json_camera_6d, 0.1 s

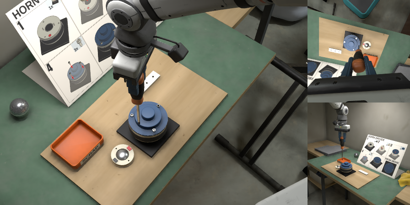R -35 -42 895, 0 53 85, -35 79 -50, 29. Camera 1014, 1 -54 -84
{"arm": {"position": [-0.035, -0.042, 0.895], "rotation": [0.937, 0.298, -0.184, -0.350, 0.791, -0.502], "gripper": 0.029}}

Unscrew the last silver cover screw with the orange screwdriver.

{"arm": {"position": [-0.048, -0.052, 0.902], "rotation": [0.656, 0.639, -0.402, -0.755, 0.551, -0.357], "gripper": 0.000}}
